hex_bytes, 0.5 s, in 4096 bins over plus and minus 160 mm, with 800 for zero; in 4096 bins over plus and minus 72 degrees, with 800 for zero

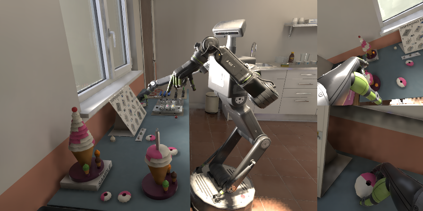R -182 609 1682, -9 90 -43, -98 -1 20, 57, tips 15 -3 124, 15 94 126, 6 45 63, -10 42 56, -22 42 51. L 93 232 816, -3 98 17, 99 0 13, 72, tips 15 12 123, 15 -106 124, 7 -43 74, -10 -40 66, -22 -40 59. Base. Camera 648, -1 35 94, 100 4 0

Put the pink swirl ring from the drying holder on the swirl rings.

A884E45328A07F16B19038008008008008008008008008008058167F78008008008008047FE800800800418800800800800800800800800800800800800800800800800800800
